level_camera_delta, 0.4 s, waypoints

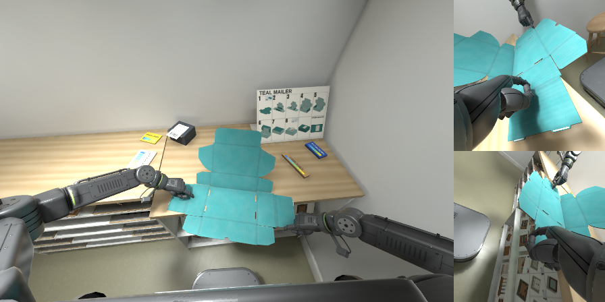R 282 651 162, 8 100 -3, -92 8 38, 0, tips 28 65 79, 25 92 102, 4 33 54, -9 32 49, -19 32 46. L -206 643 305, 3 100 0, -99 3 -14, 0, tips 28 -66 80, 24 -92 102, 5 -34 54, -8 -31 49, -18 -32 45. Base. Head -3 48. Camera 1511, 0 74 67, 100 0 0

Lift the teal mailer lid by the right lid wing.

R507500527500500500500t500500500i499499500m500500500r500500500l501500500 L498507499500500503500t500499499i499509503m500500500r500500500l500500500 B500500500 E499500
